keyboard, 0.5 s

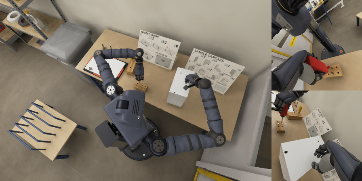R 284 973 461, 0 100 0, -22 0 98, 20, tips 15 29 124, 21 64 126, 4 64 125, -13 66 122, -28 68 109. L -96 1069 606, 3 100 0, 13 0 99, 35, tips 17 -22 124, 22 -72 126, 5 -73 125, -12 -65 122, -27 -84 110. Base. Camera 1282, -10 91 40, 99 11 0

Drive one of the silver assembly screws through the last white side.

L> a1 f1 w3 x15
